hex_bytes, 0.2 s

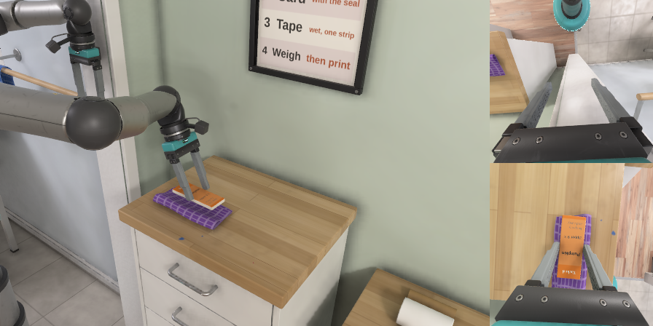R -103 538 843, 31 93 -20, -58 3 -81, 48. L -424 397 1099, 0 100 0, -82 0 58, 80. Camera 1617, 1 48 88, 100 -3 0

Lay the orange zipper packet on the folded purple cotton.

7317BE81880D8067E2805800800800800800800000
